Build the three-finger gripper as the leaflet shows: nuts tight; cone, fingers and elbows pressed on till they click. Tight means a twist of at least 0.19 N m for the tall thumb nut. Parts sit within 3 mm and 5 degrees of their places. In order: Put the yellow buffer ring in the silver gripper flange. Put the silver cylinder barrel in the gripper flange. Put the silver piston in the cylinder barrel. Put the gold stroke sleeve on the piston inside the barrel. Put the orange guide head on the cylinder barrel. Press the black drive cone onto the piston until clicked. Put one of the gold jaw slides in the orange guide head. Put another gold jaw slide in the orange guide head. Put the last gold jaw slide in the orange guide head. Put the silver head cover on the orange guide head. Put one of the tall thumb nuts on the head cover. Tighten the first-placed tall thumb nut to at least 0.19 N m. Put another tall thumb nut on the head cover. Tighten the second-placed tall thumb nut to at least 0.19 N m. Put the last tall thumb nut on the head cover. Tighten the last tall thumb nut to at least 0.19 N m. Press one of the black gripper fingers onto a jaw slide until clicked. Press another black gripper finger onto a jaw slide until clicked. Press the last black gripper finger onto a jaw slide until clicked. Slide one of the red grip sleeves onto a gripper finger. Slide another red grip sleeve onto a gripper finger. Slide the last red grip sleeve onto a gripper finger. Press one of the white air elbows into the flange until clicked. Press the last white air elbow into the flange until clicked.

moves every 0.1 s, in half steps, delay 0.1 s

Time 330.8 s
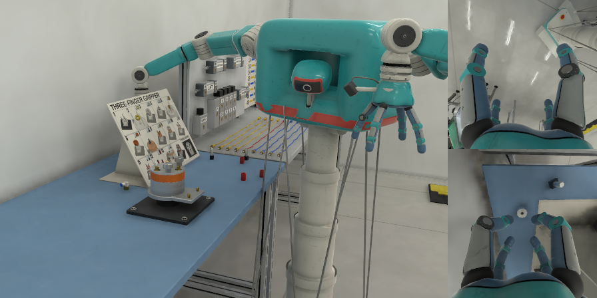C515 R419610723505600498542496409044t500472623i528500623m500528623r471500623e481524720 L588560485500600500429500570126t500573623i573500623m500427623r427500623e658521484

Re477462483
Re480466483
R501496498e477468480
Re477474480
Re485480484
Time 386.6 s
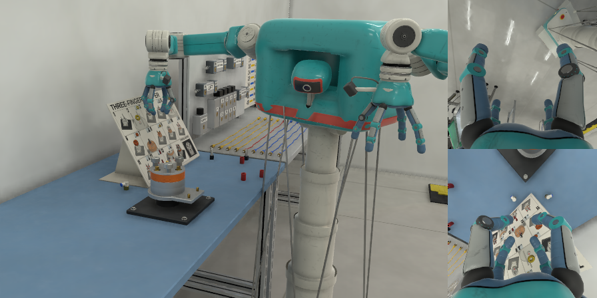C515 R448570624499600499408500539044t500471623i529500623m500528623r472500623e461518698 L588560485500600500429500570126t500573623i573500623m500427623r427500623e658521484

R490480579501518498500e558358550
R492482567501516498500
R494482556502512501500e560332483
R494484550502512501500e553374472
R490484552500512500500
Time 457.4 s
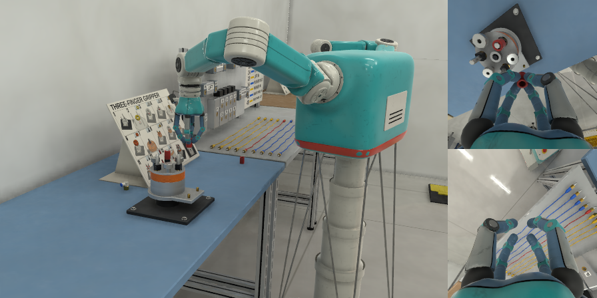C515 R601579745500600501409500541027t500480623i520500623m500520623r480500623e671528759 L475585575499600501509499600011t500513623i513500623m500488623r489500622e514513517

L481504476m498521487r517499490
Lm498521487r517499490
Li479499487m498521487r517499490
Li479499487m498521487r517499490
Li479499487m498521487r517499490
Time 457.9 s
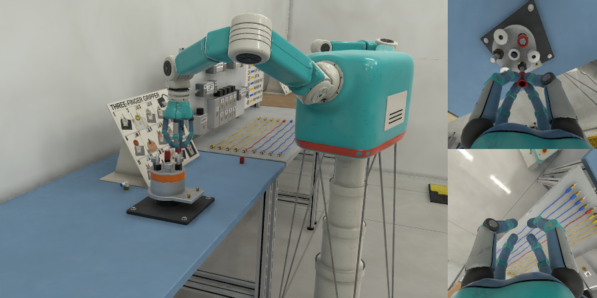C515 R601579745500600501409500541027t500480623i520500623m500520623r480500623e671528759 L469587569498600500509500600011t500513623i513500623m500488623r489500622e515512517

L501498498502500501500i479499487m498521487r517499490
L504500495504500501500i479499487m498521487r517499490
L505504497i479499487m498521487r517499490
L504506498t499484491i479499487m498521487r517499490
L501508498t499484491i479499487m498521487r517499490
L501508498t499484491i479499487m498521487r517499490
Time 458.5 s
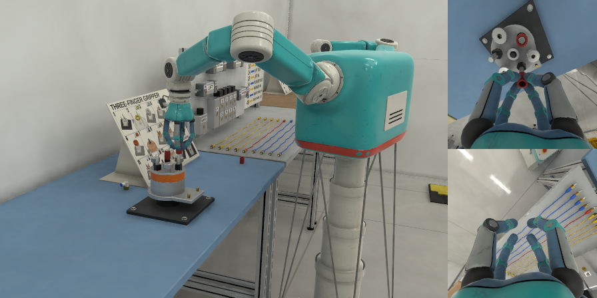C515 R601579745500600501409500541027t500480623i520500623m500520623r480500623e671528759 L470588568498600502509498600011t500513623i513500623m500488623r489500622e516511517

L501506498t499484491i479499487m497521487r517499490
Lt499484491i479499487m497521487r517499490
Li479499487m497521486r517499490
Li479499487m497521486r517499490
Lt499484490i479499487m497521487r517499490
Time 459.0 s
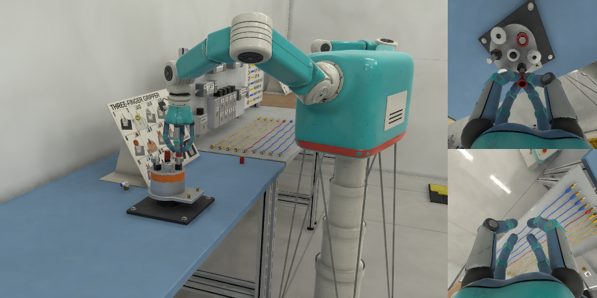C515 R601579745500600501409500541027t500480623i520500623m500520623r480500623e671528759 L470590568498600502509498600011t500513623i513500623m500488623r489500622e516511517

L502502501t499484490i479499487m497521487r516499490
L502512501t499484490i479499487m497521487r516499490
L501518498t499484490i479499487m497521487r516499490
L501520498i479499487m497521487r516499490
L501518498t499484491i479499487m497521487r516499491
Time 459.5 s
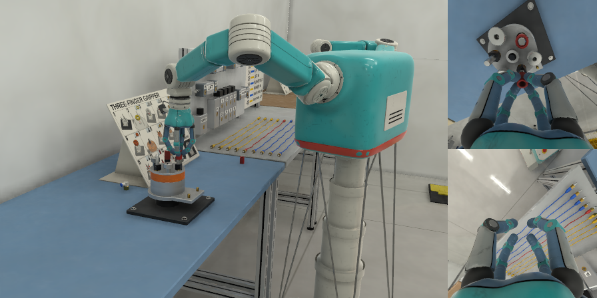C515 R601579745500600501409500541027t500480623i520500623m500520623r480500623e671528759 L470593568498600502509498600011t500513623i513500623m500488623r488500622e515513517

L502514501t499484491i479499487m497521487r516499491
L500508500t499484491i479499487m497521487r516499491
Lt499484490i479499487m497521487r517498490
Lt499484491i479499488m497521488r517498491
Lt499484491i479499488m497521487r516498491
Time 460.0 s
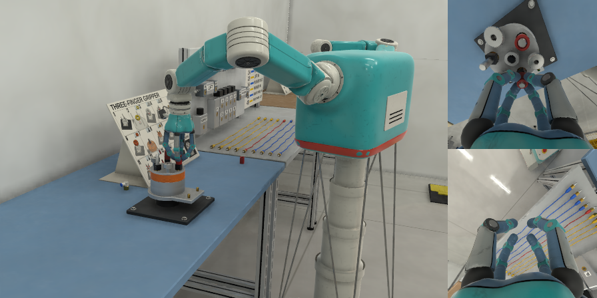C515 R601579745500600501409500541027t500480623i520500623m500520623r480500623e671528759 L470596568498600502509498600011t500513623i513500623m500488623r488500622e514514517

Lt499484491i479498488m497521487r517498491
Lt500492496i489499495m498511495r509499496
Lt500500499i499500500m500501500r501500500
Lt500501500i501500500m500499500r499500500
Lt500502500i502500500m500498500r497500500
Lt500503500i503500499m500497499r496500499
Lt500507500i506500500m500493500r493500500
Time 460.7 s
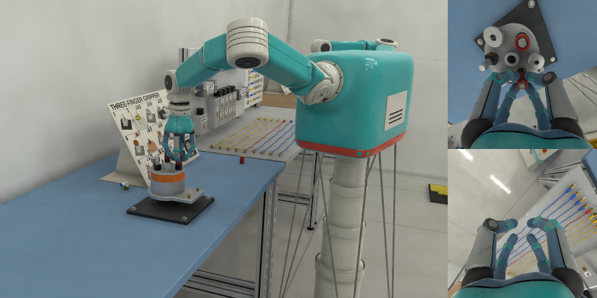C515 R601579745500600501409500541027t500480623i520500623m500520623r480500623e671528759 L470596568498600502509498600017t500516623i516500623m500485623r485500623e514514517

Lm500493500
hold
Lt500501500
Lr499500500
L500492500
L501484498
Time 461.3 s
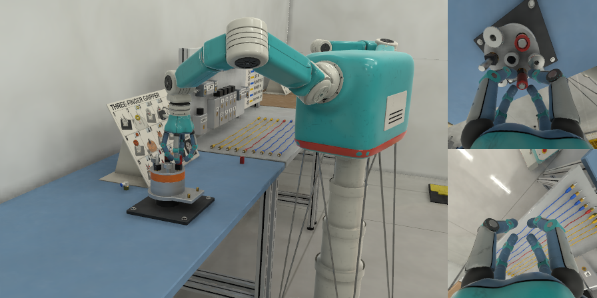C515 R601579745500600501409500541027t500480623i520500623m500520623r480500623e671528759 L470596568498600502509498600029t500521623i521500623m500479623r479500623e514514517

L501472498
L502464501
L500464500
L501472498
L501482498
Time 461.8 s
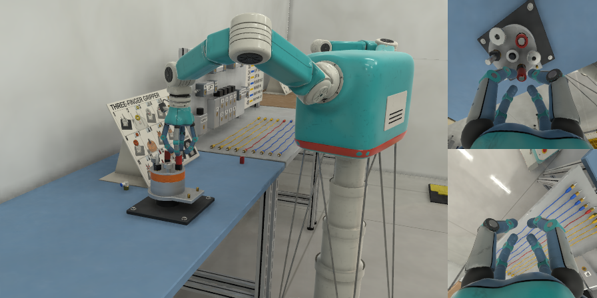C515 R601579745500600501409500541027t500480623i520500623m500520623r480500623e671528759 L470589568498600502509498600029t500521623i521500623m500479623r479500623e516511517

L501490498
hold
hold
hold
L505494512t500504500i505500500m500496500r495500500
L512492526
